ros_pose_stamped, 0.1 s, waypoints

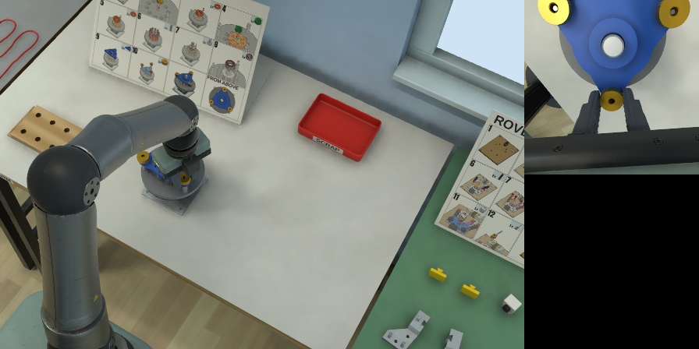R 450 62 952, 0 0 -100, 92 -39 0, 26. Base. Camera -184 -446 2303, 46 24 -86, 51 -86 3
pose: {position: {x: 0.4499, y: 0.0616, z: 0.9517}, orientation: {x: -0.834, y: -0.552, z: 0.000, w: 0.001}}
gripper: {position: 0.0260}
base: {forward: 0.0000, left: 0.0000, turn_left: 0.000}

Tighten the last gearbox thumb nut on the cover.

pose: {position: {x: 0.4499, y: 0.0622, z: 0.9521}, orientation: {x: -0.945, y: -0.328, z: -0.001, w: 0.001}}
gripper: {position: 0.0004}
base: {forward: -0.0002, left: -0.0003, turn_left: 0.000}
